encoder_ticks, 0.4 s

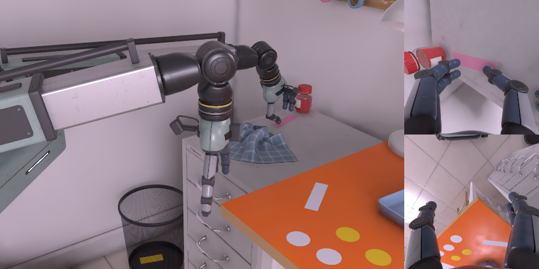R joints -25 101 161 0 -101 -65, 569 68 791, 0 0 -100, 0 100 0, 126, tips 0 -75 146, 12 74 147, -12 74 147. L joints 36 88 272 -13 -61 27, 676 682 694, 26 43 -86, -44 -74 -51, 40, tips 0 29 146, 12 -28 147, -12 -28 147. Torso joints 415. Camera 700 -689 1271, -18 88 -44, 98 20 0
1767,3197,161,2048,899,1304,126,0,-75,146,12,74,147,-12,74,147,2455,3054,272,1898,1359,2352,40,0,29,146,12,-28,147,-12,-28,147,415

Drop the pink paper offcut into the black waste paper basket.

1767,3197,161,2048,899,1304,126,0,-75,146,12,74,147,-12,74,147,2456,3048,273,1898,1365,2353,40,0,29,146,12,-28,147,-12,-28,147,415
